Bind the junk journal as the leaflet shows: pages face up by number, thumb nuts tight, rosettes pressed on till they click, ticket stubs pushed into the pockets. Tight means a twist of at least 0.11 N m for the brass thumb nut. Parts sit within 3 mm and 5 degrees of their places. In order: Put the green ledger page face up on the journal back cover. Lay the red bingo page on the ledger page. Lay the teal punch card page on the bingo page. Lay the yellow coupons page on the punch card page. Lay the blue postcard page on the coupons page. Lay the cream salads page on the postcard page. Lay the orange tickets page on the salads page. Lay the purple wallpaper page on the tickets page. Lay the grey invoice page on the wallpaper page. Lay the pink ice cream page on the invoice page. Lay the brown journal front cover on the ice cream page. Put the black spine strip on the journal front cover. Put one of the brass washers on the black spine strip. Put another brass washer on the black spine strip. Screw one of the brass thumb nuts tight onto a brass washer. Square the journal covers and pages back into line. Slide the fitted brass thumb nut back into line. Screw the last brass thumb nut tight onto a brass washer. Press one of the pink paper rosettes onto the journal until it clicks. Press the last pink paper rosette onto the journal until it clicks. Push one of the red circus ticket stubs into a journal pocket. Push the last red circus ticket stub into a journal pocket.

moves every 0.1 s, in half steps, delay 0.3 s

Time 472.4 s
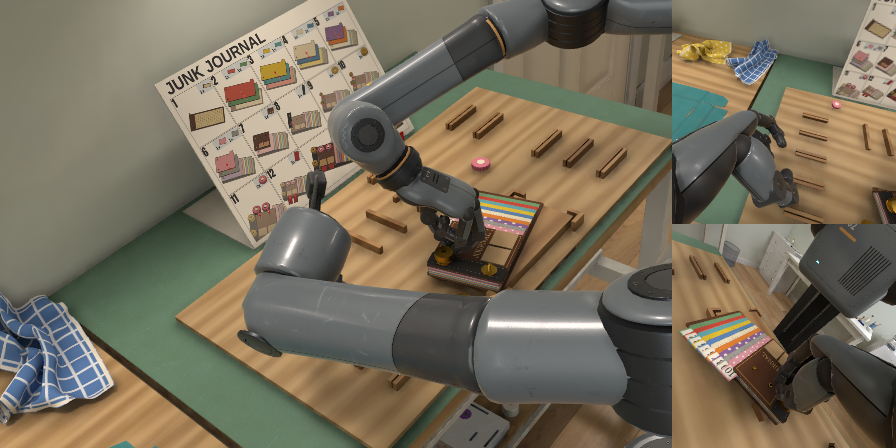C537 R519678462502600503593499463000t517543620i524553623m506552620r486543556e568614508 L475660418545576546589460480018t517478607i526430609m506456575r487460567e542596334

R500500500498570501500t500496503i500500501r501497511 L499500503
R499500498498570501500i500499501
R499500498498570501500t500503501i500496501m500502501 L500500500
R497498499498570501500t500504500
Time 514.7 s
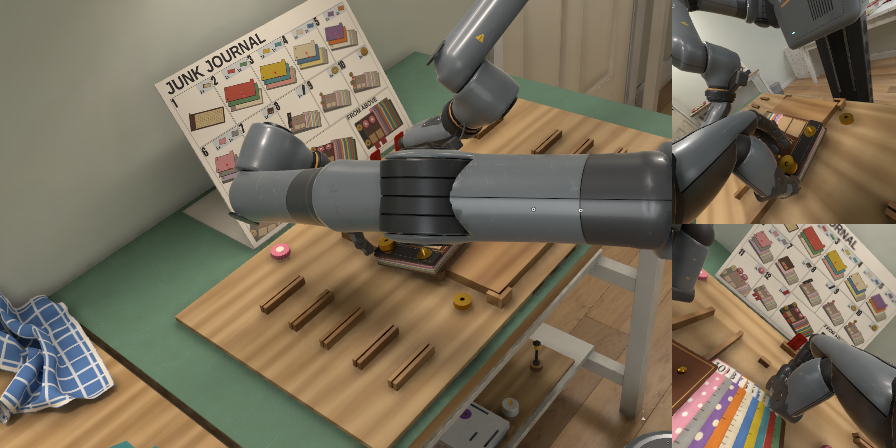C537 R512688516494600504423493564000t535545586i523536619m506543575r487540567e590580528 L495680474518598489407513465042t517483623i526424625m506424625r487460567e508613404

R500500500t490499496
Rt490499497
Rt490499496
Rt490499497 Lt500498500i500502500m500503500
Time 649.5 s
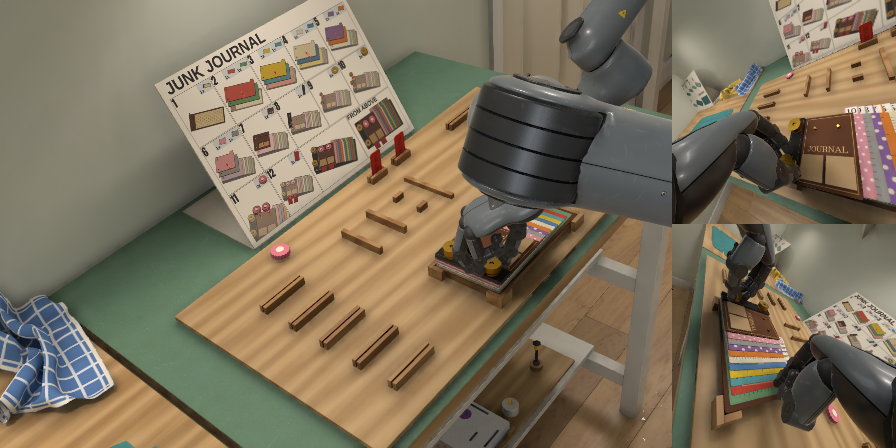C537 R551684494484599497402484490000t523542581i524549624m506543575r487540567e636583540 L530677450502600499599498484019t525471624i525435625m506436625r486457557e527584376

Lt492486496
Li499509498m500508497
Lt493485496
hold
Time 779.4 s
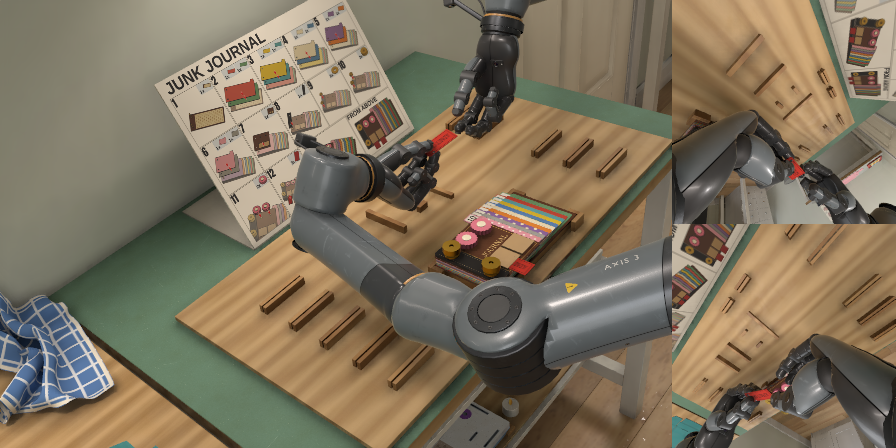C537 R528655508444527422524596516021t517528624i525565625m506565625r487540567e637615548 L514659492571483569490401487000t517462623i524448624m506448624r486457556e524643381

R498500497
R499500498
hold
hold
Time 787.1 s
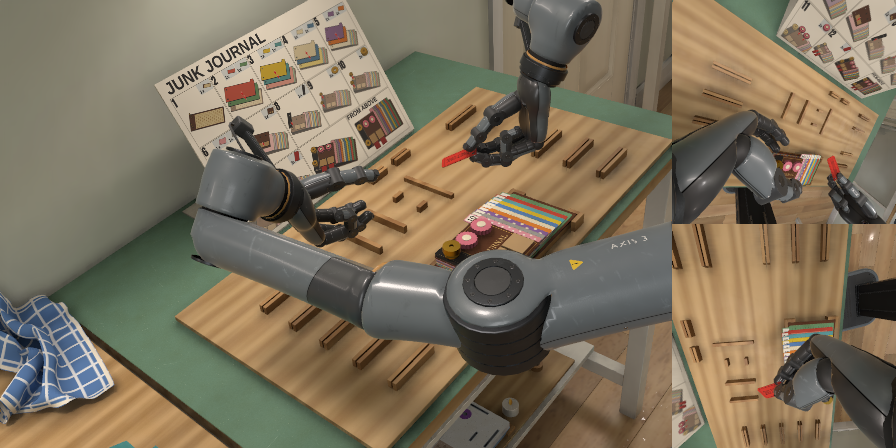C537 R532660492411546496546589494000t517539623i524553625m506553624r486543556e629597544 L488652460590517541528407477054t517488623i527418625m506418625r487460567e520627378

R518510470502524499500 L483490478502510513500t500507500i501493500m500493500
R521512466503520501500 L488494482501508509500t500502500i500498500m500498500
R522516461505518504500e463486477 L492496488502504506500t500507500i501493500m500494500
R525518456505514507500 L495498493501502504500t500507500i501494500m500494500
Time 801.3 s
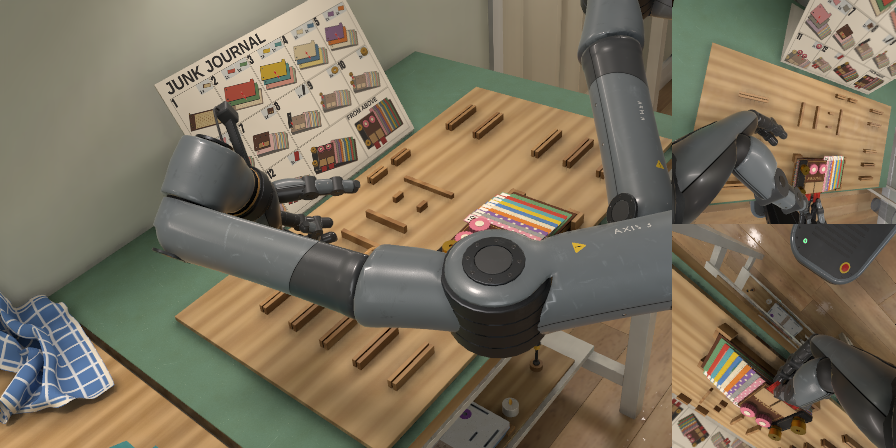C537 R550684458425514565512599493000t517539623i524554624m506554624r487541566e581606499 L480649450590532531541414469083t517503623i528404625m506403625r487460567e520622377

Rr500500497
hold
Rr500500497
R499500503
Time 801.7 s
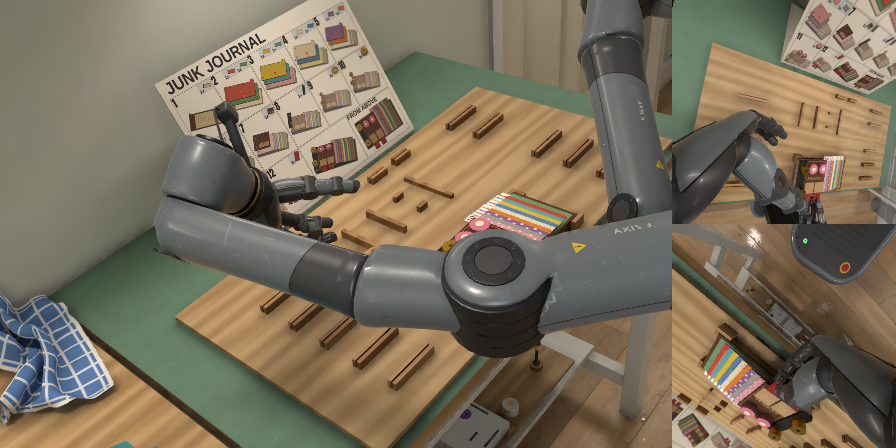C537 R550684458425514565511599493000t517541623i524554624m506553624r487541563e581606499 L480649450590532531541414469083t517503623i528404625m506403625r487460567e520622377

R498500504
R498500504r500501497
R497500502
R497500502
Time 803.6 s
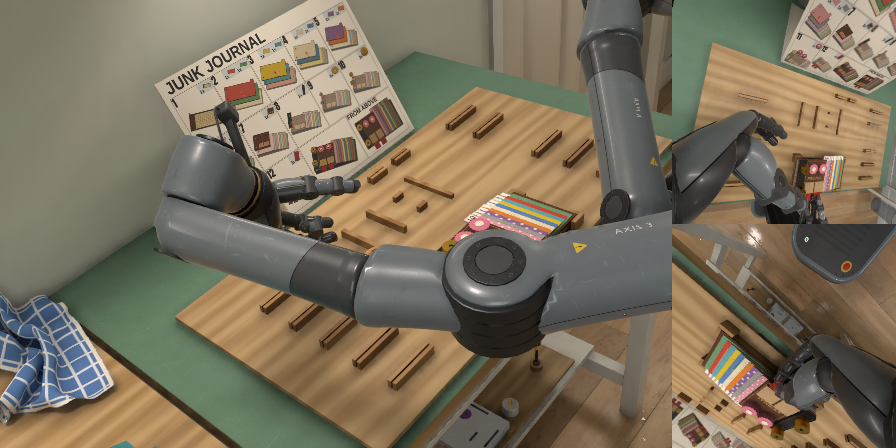C537 R549684459425514565512599493000t516541623i524554624m506553624r486543556e581605500 L481649450590532531541414469083t517503623i528404625m506403625r487460567e520622377

hold
hold
hold
R495500503t501508497i500495499m500497499
Rt501506498i500496499
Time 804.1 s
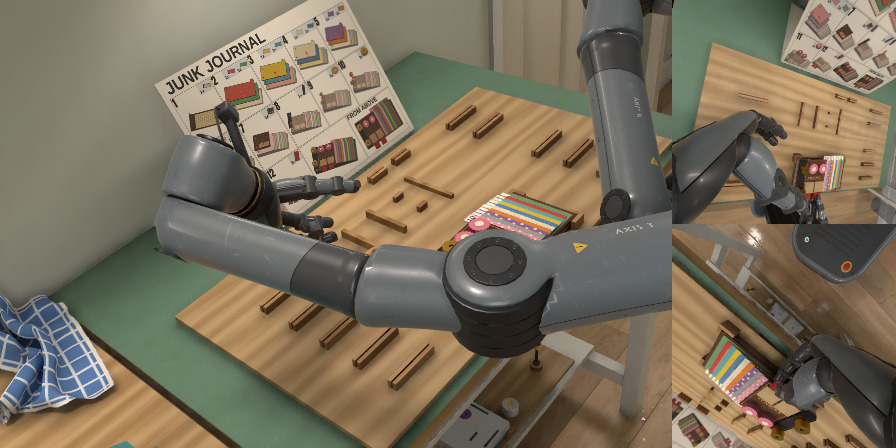C537 R549684459425514565512599493000t516541623i524554624m506554624r486543556e582605500 L481649450590532531541414469083t517503623i528404625m506403625r487460567e520622377

R497498502t501505498i500497499m500498499
Rt501504499m500498499
R498500501t500503499r500500501
R500500500i500497499r500500502
R502500499t500503499m500499499
Ri500498499r500499502
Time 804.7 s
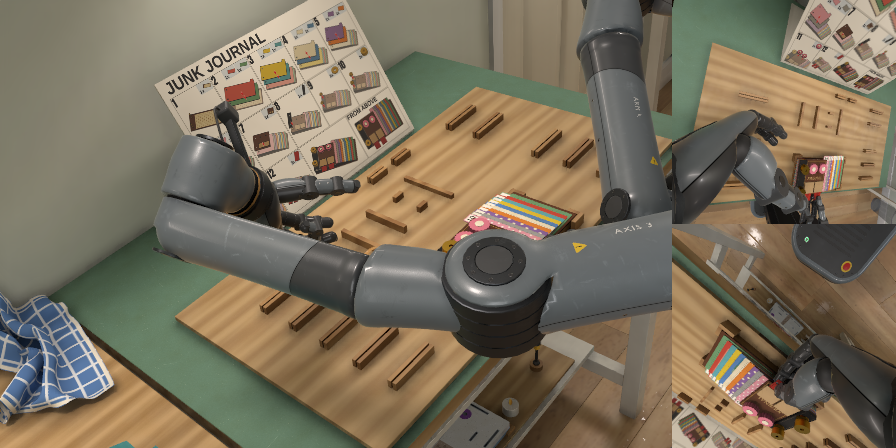C537 R549683459425514565512599493000t517540623i524554624m506554624r486543557e582605500 L480649450590532531541414469083t517503623i528404625m506403625r487460567e520622377

R501500497t500502499m500499500r500499502
R503500498
Ri500498500
Rr500500501
R500500500
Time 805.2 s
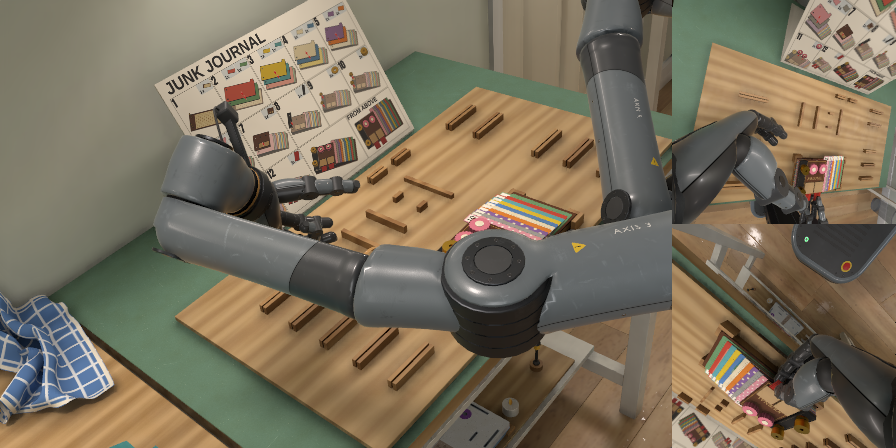C537 R549683459425514565511599493000t516539623i524554624m506555624r487542559e581606500 L480649450590532531541414469083t517503623i528404625m506403625r487460567e520622377

hold
Rt501504499i500498499m500498499r500500501
Rt501508497i500496498m500496498r500499500
R502500499t501512496i500494497m500495497r500500498
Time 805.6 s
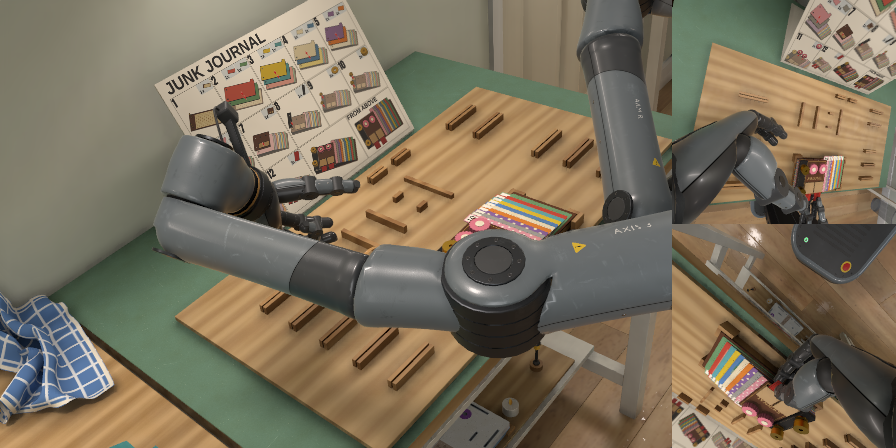C537 R549683459425514565511599493000t516539623i524554625m506554624r487542560e581606500 L480649450590532531541414469083t517503623i528404625m506403625r487460567e520622377

R502500496i500494498
R505500494r500501497
R508500494
R510500493r500501498
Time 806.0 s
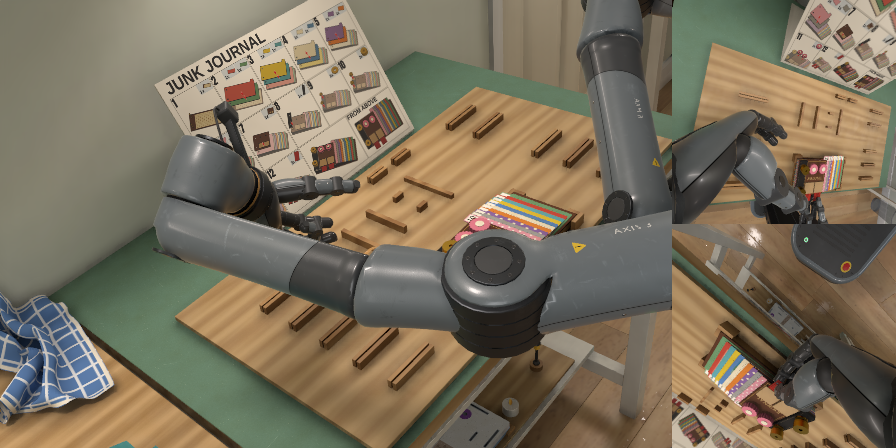C537 R549684459425514565511599493000t516540622i524554624m506553624r487541560e581606499 L480649450590532531541414469083t517503623i528404625m506403625r487460567e520622377

R509500492
R509500492
R509500492
R510500490
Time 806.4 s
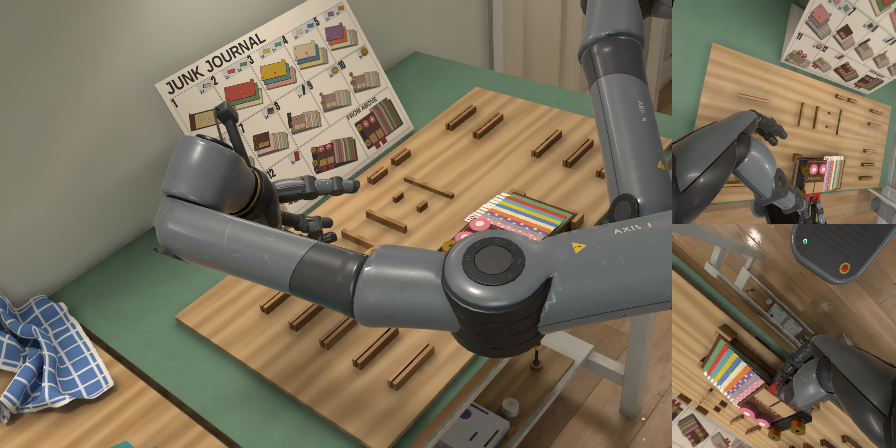C537 R551684457425514565512599493000t516541623i524554624m506554624r486542557e581606498 L480649450590532531541414469083t517503623i528404625m506403625r487460567e520622377

R510500490
R509500492
R508500494
R507500495
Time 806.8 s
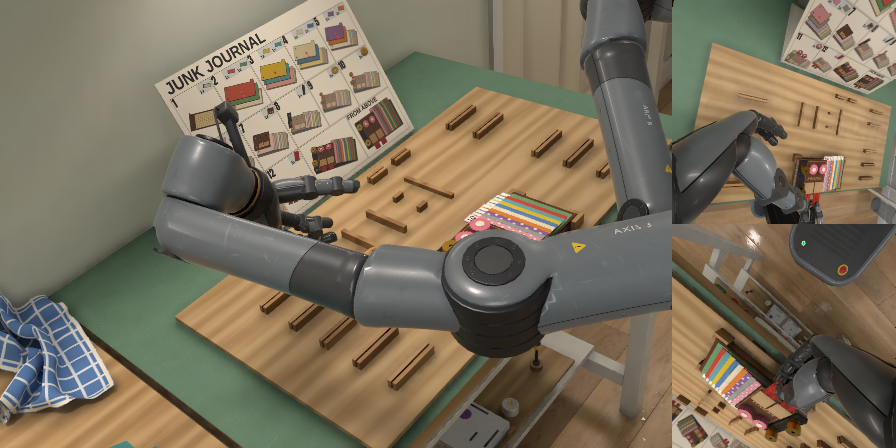C537 R553684455425514565512599493000t516541623i524554624m506554624r486543556e580607496 L480649450590532531541414469083t517503623i528404625m506403625r487460567e520622377

R505500497
hold
hold
hold
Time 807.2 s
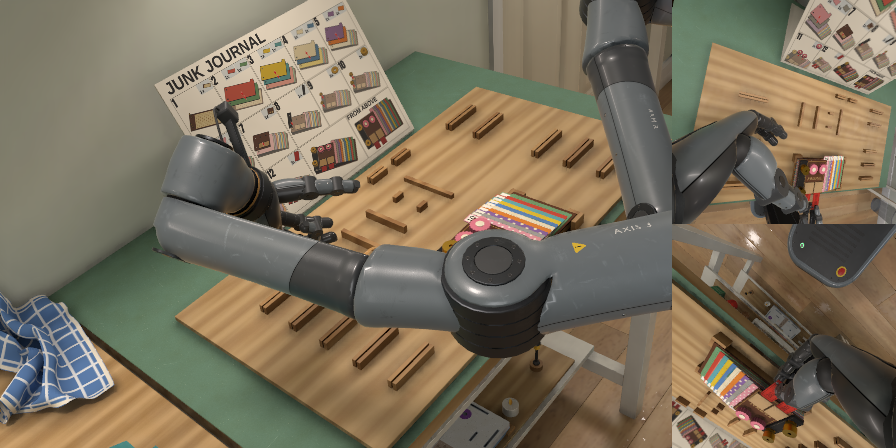C537 R555684454425514565511599493000t516541623i524554624m506554624r486543556e580608495 L480649450590532531541414469083t517503623i528404625m506403625r487460567e520622377

hold
R498500501
R497500502
R495500503
R495500506
R493500507
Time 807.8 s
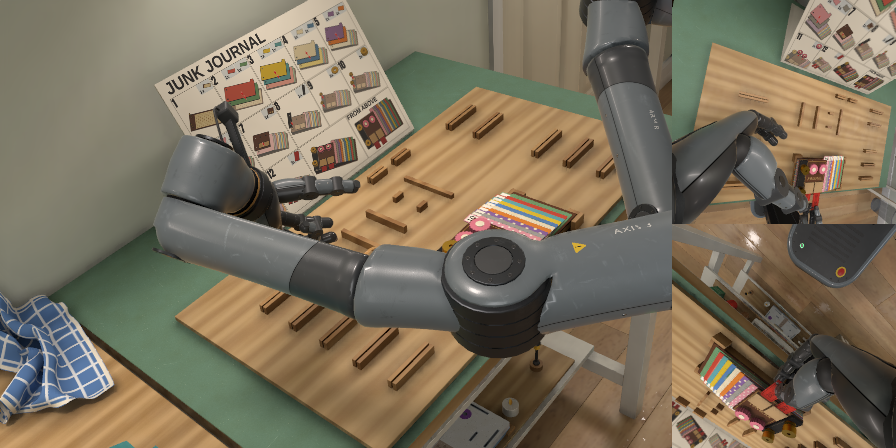C537 R554684454425514565511599493000t516541623i524554624m506554624r486543556e580607496 L480649450590532531541414469083t517503623i528404625m506403625r487460567e520622377

R491500508
R491500508
R491500508
R491500508
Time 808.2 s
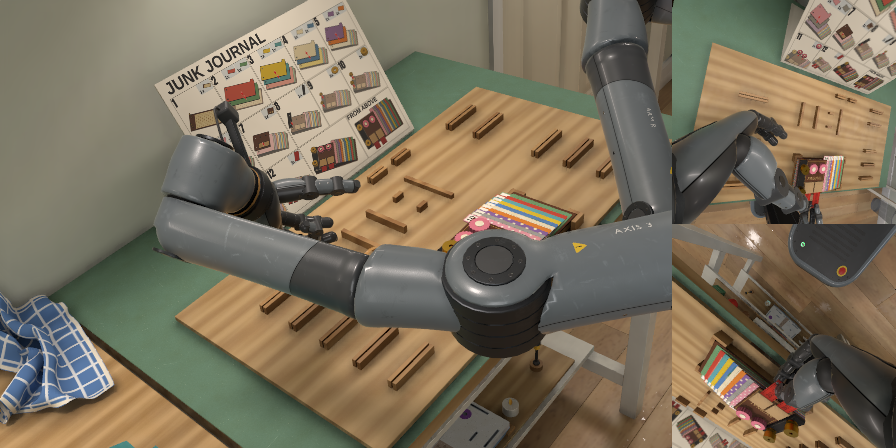C537 R553684455425514565511599493000t516541623i524554624m506554624r486543556e580607497 L480649450590532531541414469083t517503623i528404625m506403625r487460567e520622377

R493500507t502510497i499493497
R492500506
R493498507
R493498507
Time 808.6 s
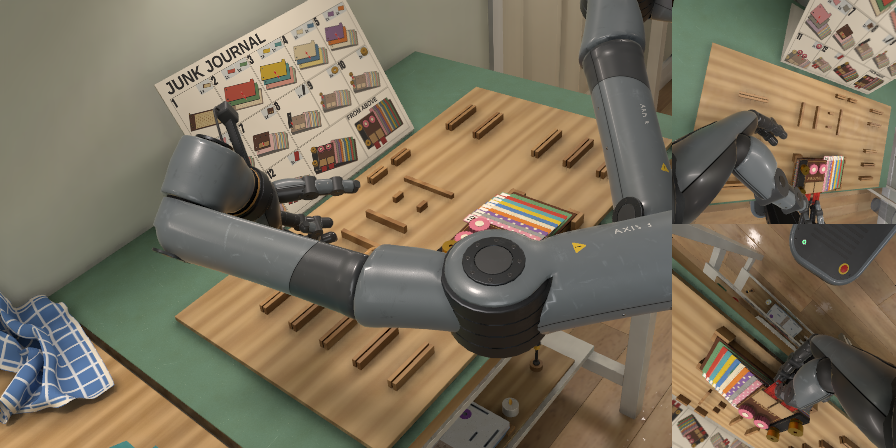C537 R551684457425514565511599493000t516540623i524554624m506554624r486543556e581607498 L480649450590532531541414469083t517503623i528404625m506403625r487460567e520622377

R493500507
R493500507
R495500506
R496500505
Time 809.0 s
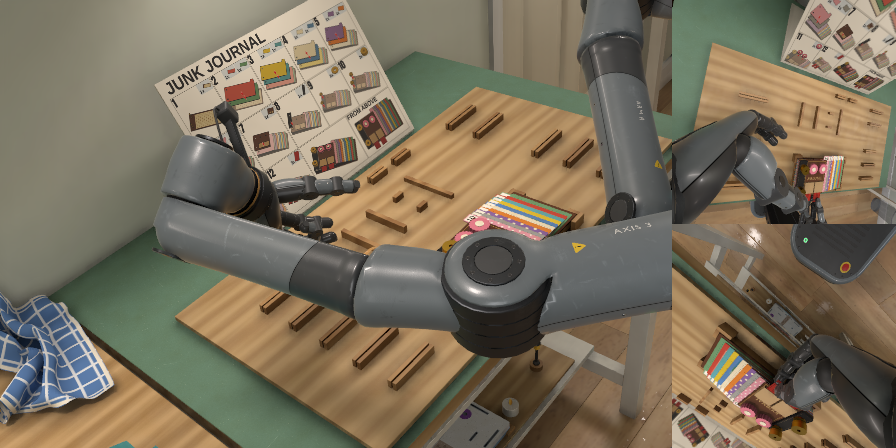C537 R549684459425513565511599493000t516540623i524553624m506554624r486543556e581606499 L480649450590532531541414469083t517503623i528404625m506403625r487460567e520622377

R495500503
R495500503
hold
hold
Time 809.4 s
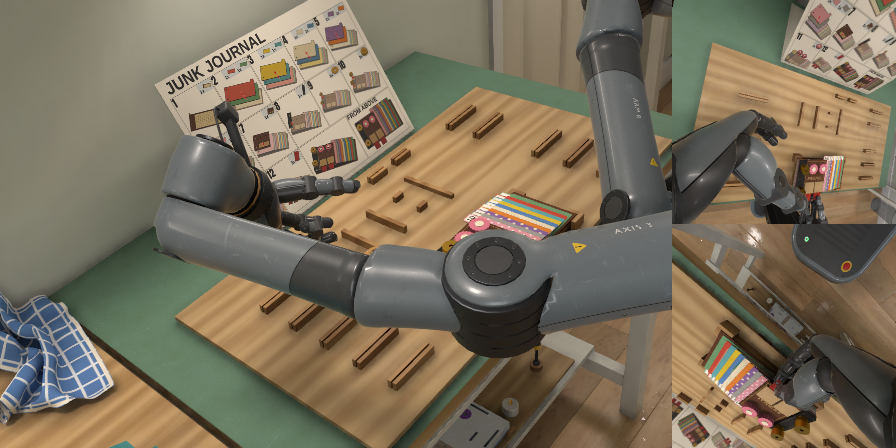C537 R549684459425514565512599493000t516541623i524553624m506554624r486543556e581606500 L481649450590532531541414469083t517503623i528404625m506403625r487460567e520622377

Rt501508497i500495498m500497499
Rt501507498
Rt501506498m500498499
R498500504t501505498i500496498m500498499
R500500500i500498500
R502498499t501504499i500499500
R503498498
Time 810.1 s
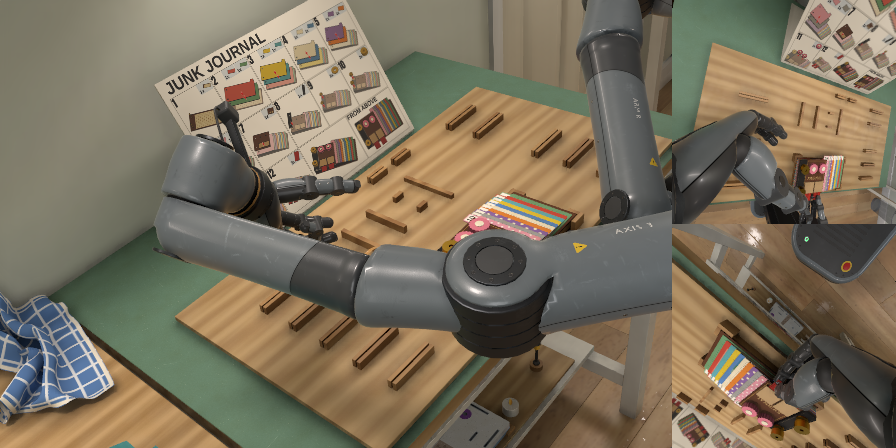C537 R548684459425514565512599493000t517542622i524552624m506553623r486543556e582606500 L480649450590532531541414469083t517503623i528404625m506403625r487460567e520622377

R503500498t501503499i500498499
Rr500500501
R503500498
hold
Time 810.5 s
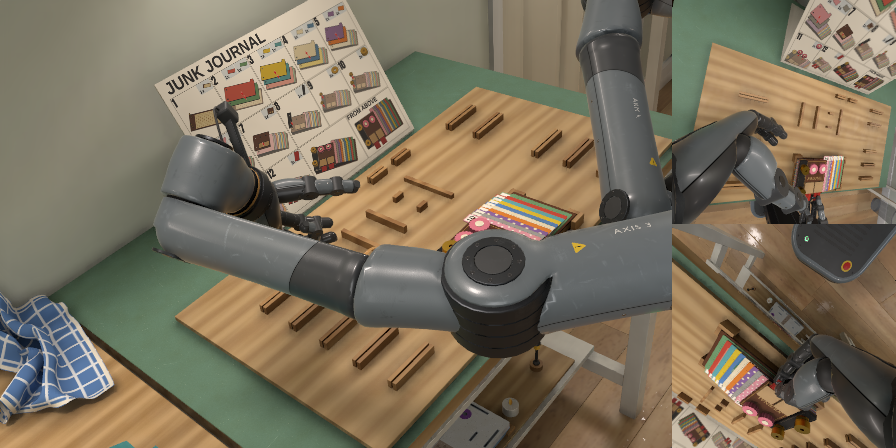C537 R549684459425514565511599493000t517542623i524553624m506553624r486543556e581606500 L480649450590532531541414469083t517503623i528404625m506403625r487460567e520622377

hold
Rt500503499
hold
hold
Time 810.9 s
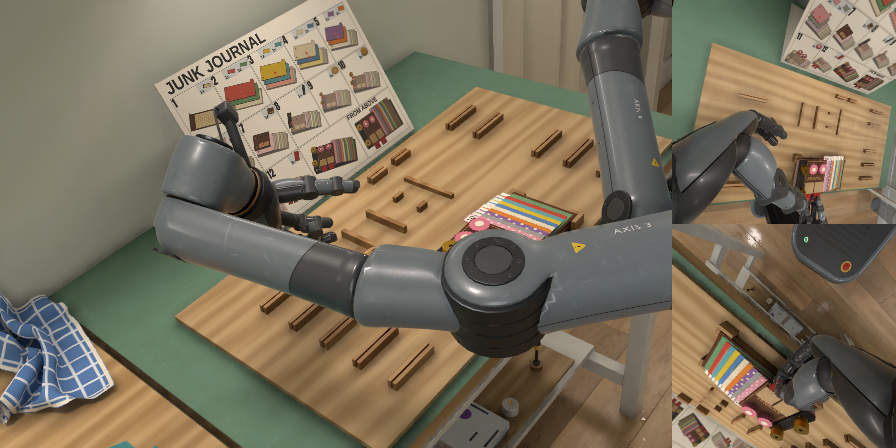C537 R549684459425514565511599493000t517541622i524553624m506553624r486543557e581606500 L480649450590532531541414469083t517503623i528404625m506403625r487460567e520622377

R502500499
hold
R505500497
R505500494
R507500493
R509500492
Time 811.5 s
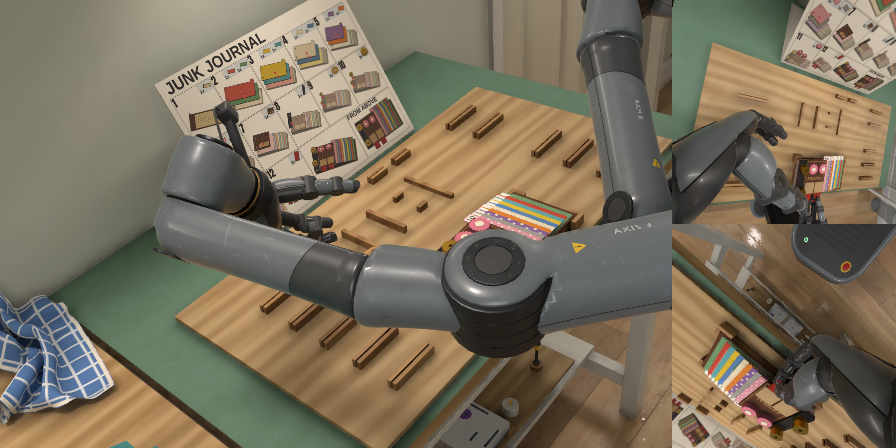C537 R550684458425514565511599493000t517541622i524553624m506553624r486543557e581606500 L480649450590532531541414469083t517503623i528404625m506403625r487460567e520622377

R509500492
R512500492
R510500490
R510500490e497496488
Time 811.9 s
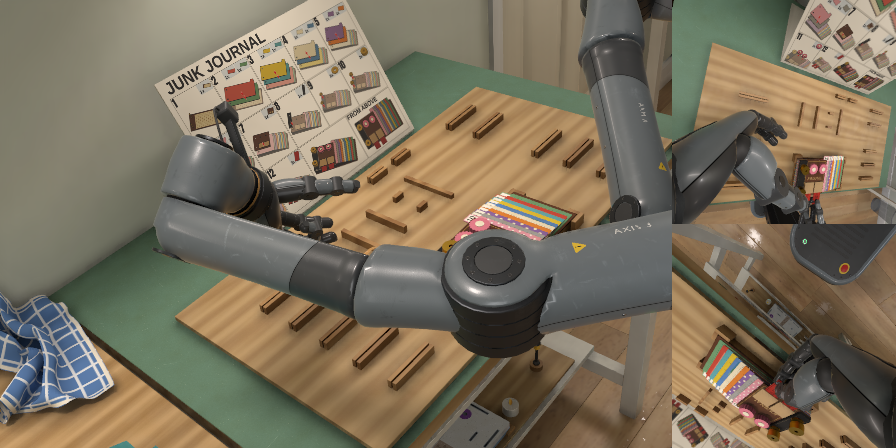C537 R552684456425514565511599493000t517541622i524553624m506553624r486543557e581607498 L480649450590532531541414469083t517503623i528404625m506403625r487460567e520622377

R510500490
R510500490
R510500490
R512500492
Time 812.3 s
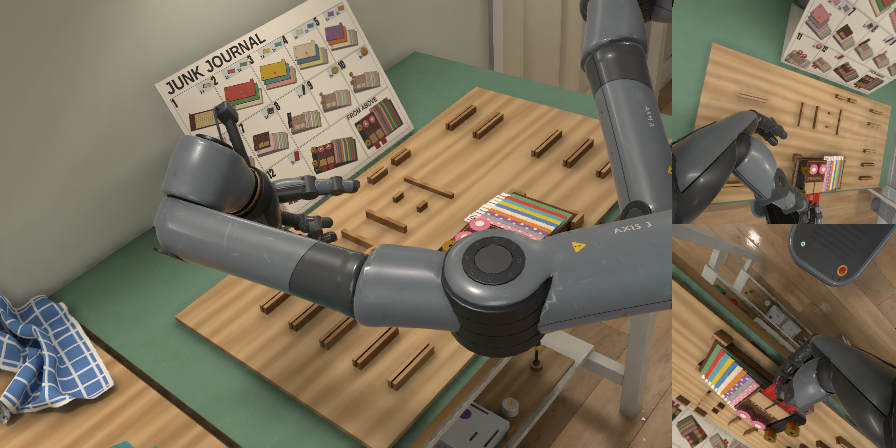C537 R554684455425513565511599493000t517541622i524553624m506553624r486543557e580607496 L480649450590532531541414469083t517503623i528404625m506403625r487460567e520622377

R510500493
R505500494
R504500495
hold
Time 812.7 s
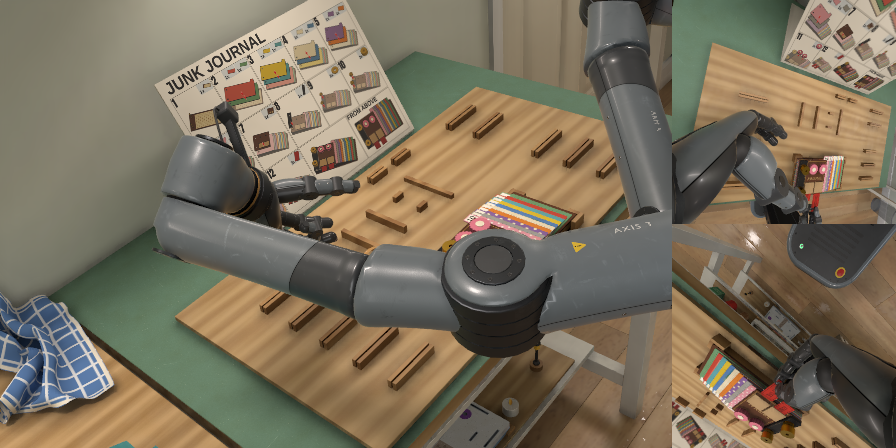C537 R556684453425514565511599493000t517541622i524553624m506553624r486543557e579607494 L480649450590532531541414469083t517503623i528404625m506403625r487460567e520622377

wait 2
R500498500
hold
R499498503
hold
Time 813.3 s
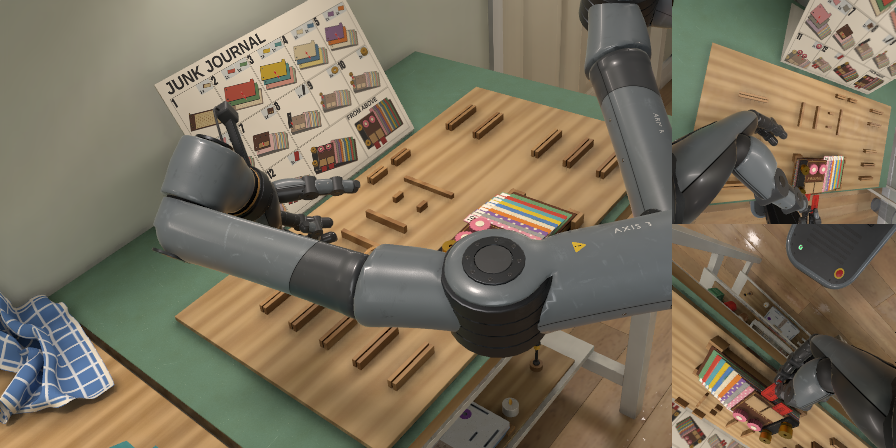C537 R556684452425514565512599493000t517541622i524553624m506553624r486543557e579608494 L480649450590532531541414469083t517503623i528404625m506403625r487460567e520622377

R498500504
R496500505
R495498506
R495498506
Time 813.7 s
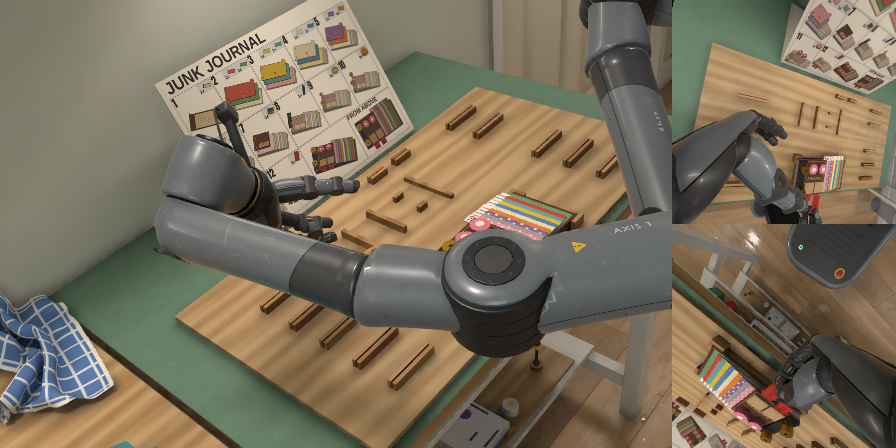C537 R556684453425514565511599493000t517541622i524553624m506553624r486543557e579607494 L480649450590532531541414469083t517503623i528404625m506403625r487460567e520622377

R493500505
R495500503
R496500505
R496500505
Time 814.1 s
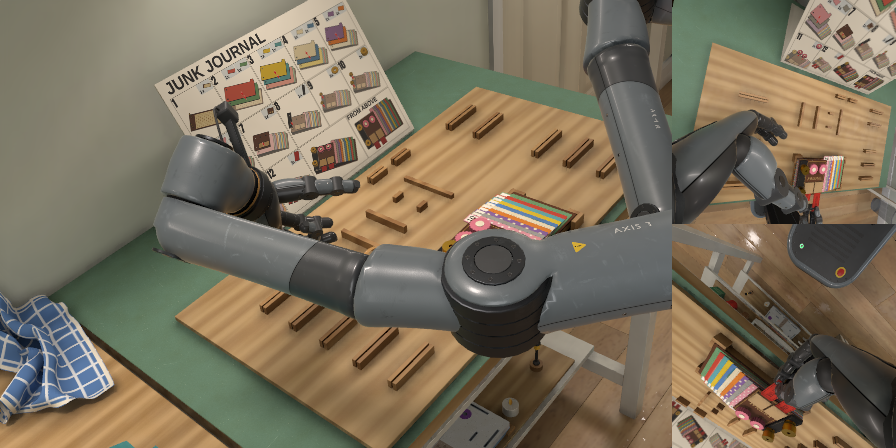C537 R555683454425514565511599492000t517541622i524553624m506553624r486543557e580607495 L480649450590532531541414469083t517503623i528404625m506403625r487460567e520622377

R495500503
R497500502
hold
hold
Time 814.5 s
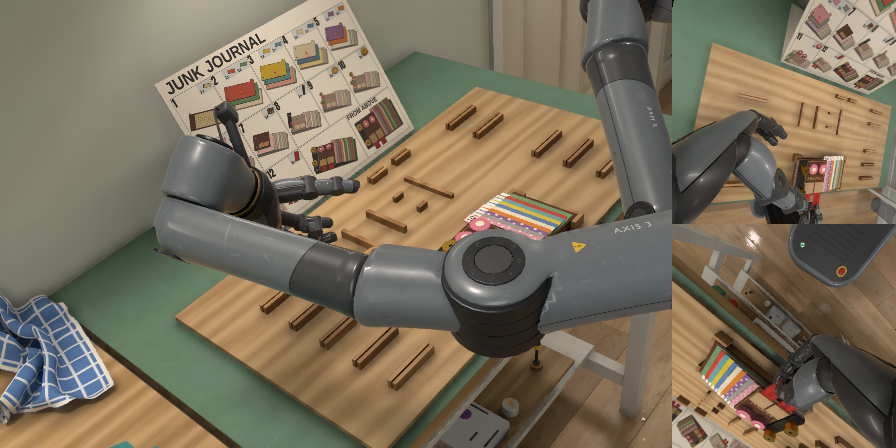C537 R553683455425514565512599493000t517541622i524553624m506553624r486543557e580607496 L480649450590532531541414469083t517503623i528404625m506403625r487460567e520622377

R499500503
hold
R497500502
R495500503
R495500506
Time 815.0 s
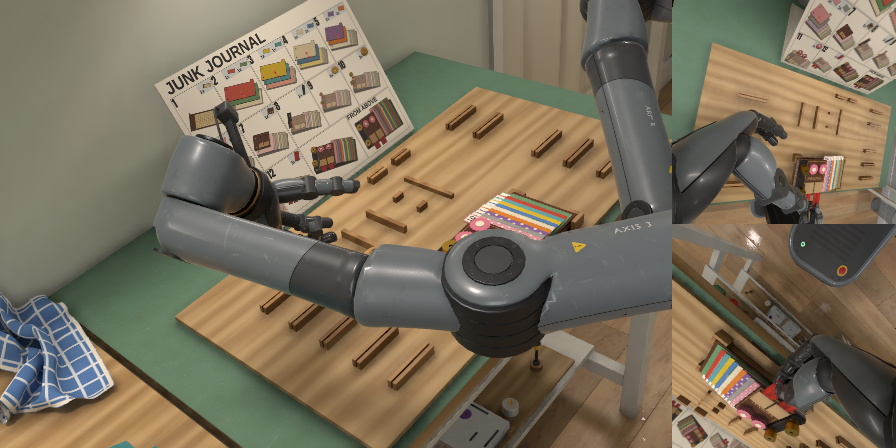C537 R553684455425514565511599493000t517541622i524553624m506553624r486543557e580606496 L480649450590532531541414469083t517503623i528404625m506403625r487460567e520622377

R495500506
R495500506
R495500506
R495500506
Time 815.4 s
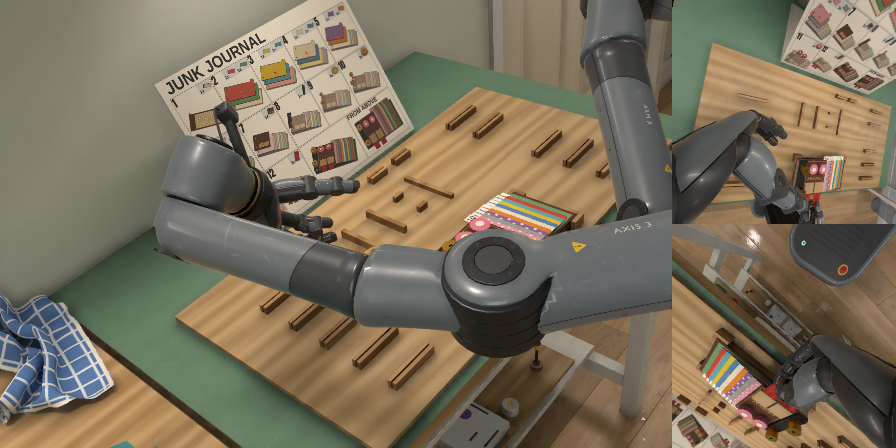C537 R552684456425514565511599493000t517541622i524553624m506553624r486543557e580606497 L480649450590532531541414469083t517503623i528404625m506403625r487460567e520622377

R495500506
R495500506
R495500506
R495500506
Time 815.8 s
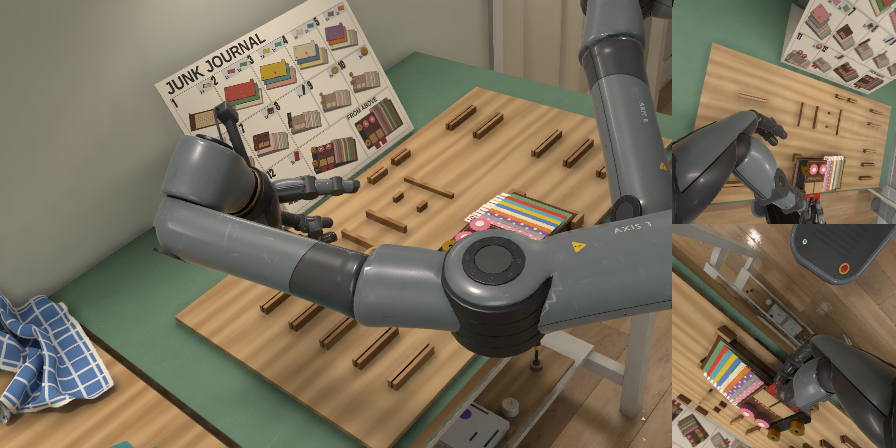C537 R551684457425514565512599493000t517541622i524553624m506553624r486543557e581606498 L480649450590532531541414469083t517503623i528404625m506403625r487460567e520622377

R496500505
R495500503
R497500502
R497500502
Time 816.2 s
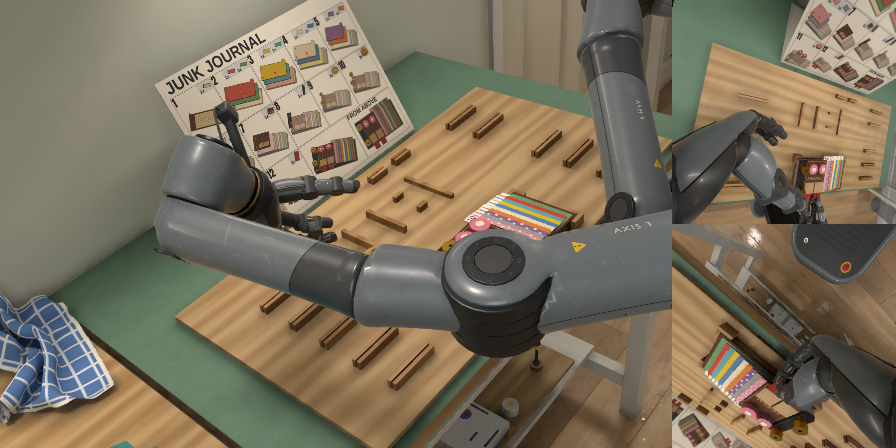C537 R550684459425514565511599493000t517541622i524553624m506553624r486543557e581605499 L480649450590532531541414469083t517503623i528404625m506403625r487460567e520622377

R497500502
hold
hold
hold
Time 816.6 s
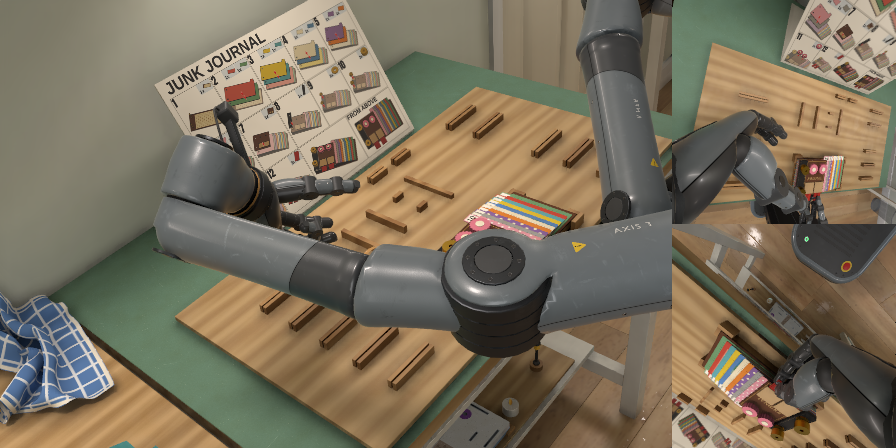C537 R549684459425514565511599493000t517541622i524553624m506553624r486543557e581605500 L480649450590532531541414469083t517503623i528404625m506403625r487460567e520622377

R499498503
hold
R499500503
R498500504
hold
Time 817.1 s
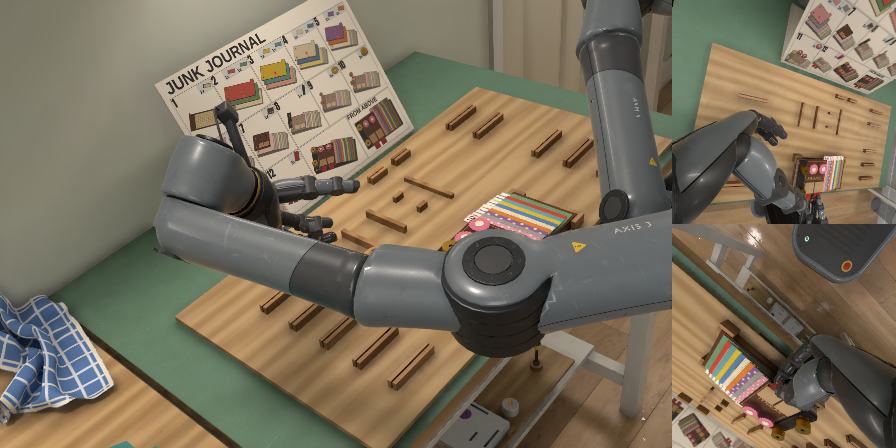C537 R549684459425514565512599493000t517541622i524553624m506553624r486543557e582605500 L480649450590532531541414469083t517503623i528404625m506403625r487460567e520622377

R497500502
hold
hold
R498500501i500497499
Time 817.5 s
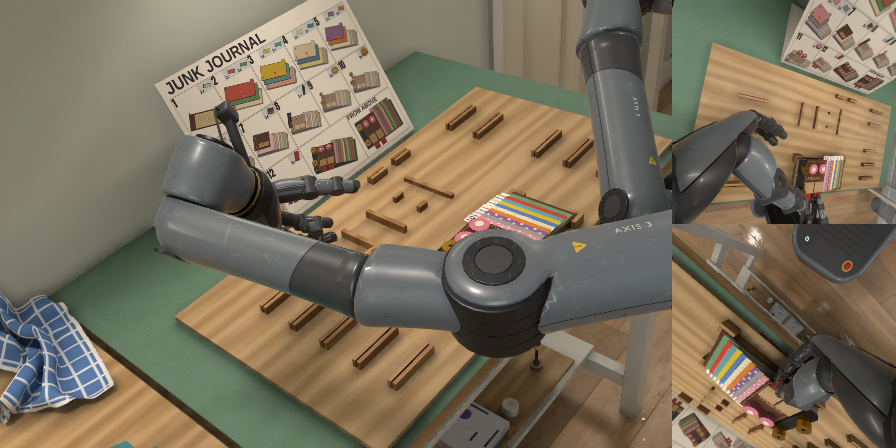C537 R548684460425514565511599493000t517542622i524554624m506553623r486543557e582605500 L480649450590532531541414469083t517503623i528404625m506403625r487460567e520622377

R500500500t500499500i500500499m500502500r500499503
Rt500494501i500503500m500506501r500499505
R502500499t500492501i500505500m500507501r500499505
Rt500493501m500506501r500500506
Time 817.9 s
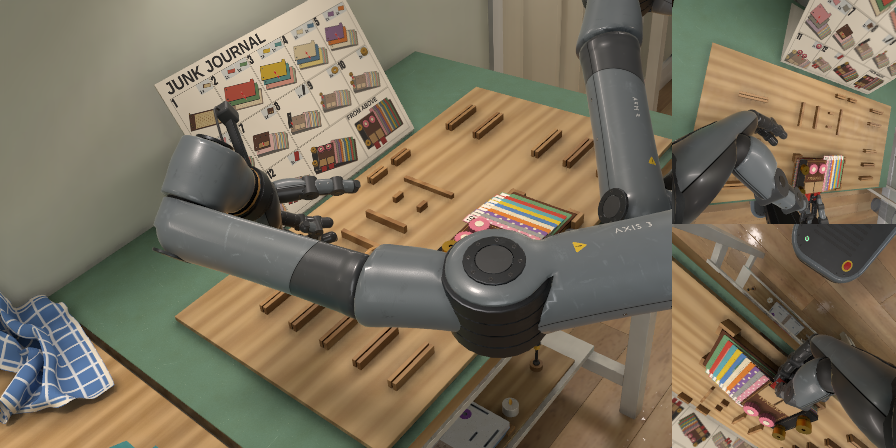C537 R548684460425514565511599493000t517541622i524555624m506553623r487542559e582605500 L480649450590532531541414469083t517503623i528404625m506403625r487460567e520622377

Rr500499505
hold
hold
hold
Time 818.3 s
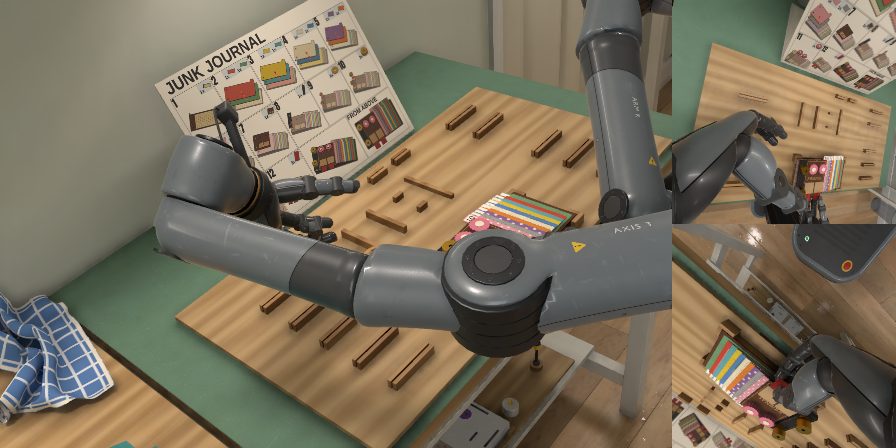C537 R549684460425514565511599493009t517534623i525560624m506560624r487541565e582605500 L480649450590532531541414469083t517503623i528404625m506403625r487460567e520622377

hold
R502500499m500501501
R502500496
R505500494
R507500493
R509500492
R512500489
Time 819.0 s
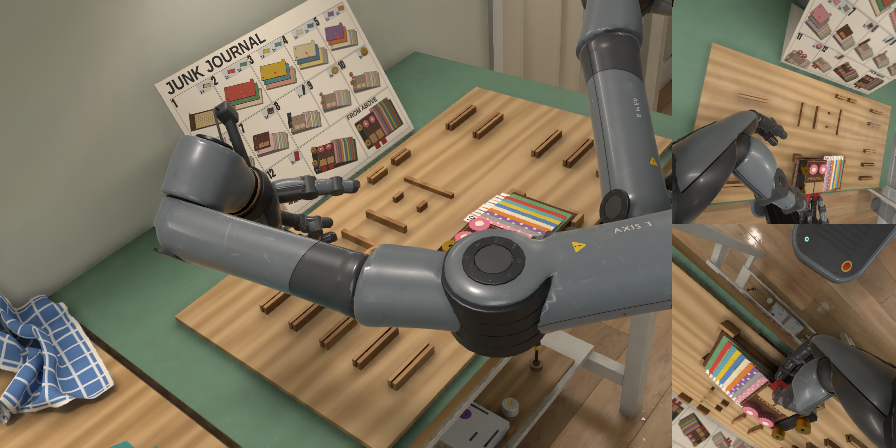C537 R549684459425514565511599493010t517534623i525560624m506561625r487541567e581605500 L480649450590532531541414469083t517503623i528404625m506403625r487460567e520622377

R515500490
R515500490
R510500490
R505500494
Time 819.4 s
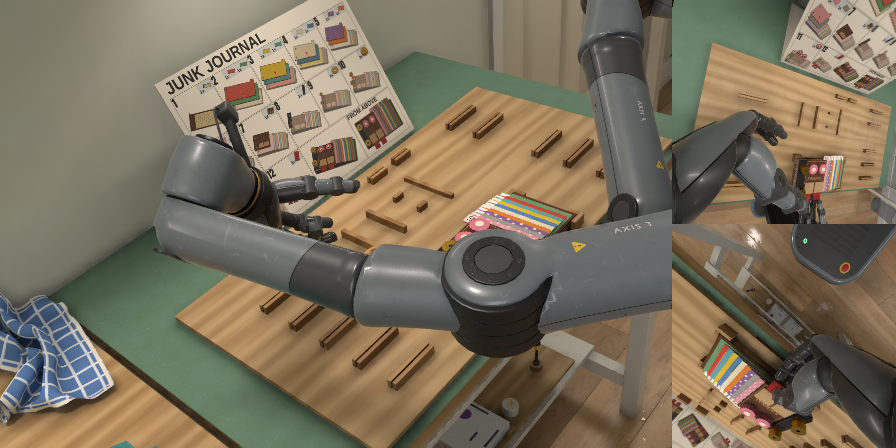C537 R551684457425514565512599492010t517534623i525560624m506561625r487541567e581606498 L480649450590532531541414469083t517503623i528404625m506403625r487460567e520622377

hold
hold
R500498500
R502494499
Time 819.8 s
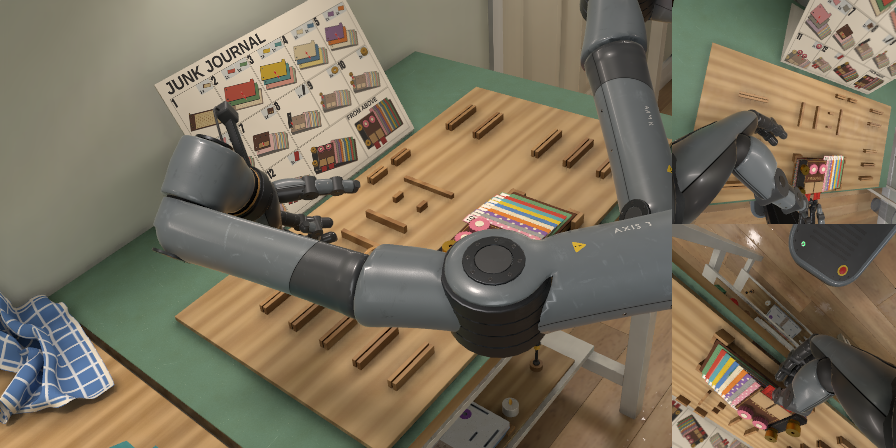C537 R553684455425514565512599493010t517534623i525560624m506561625r487541567e580607497 L480649450590532531541414469083t517503623i528404625m506403625r487460567e520622377

R500490500
R500488500
R498490501
R499492503
R498494504
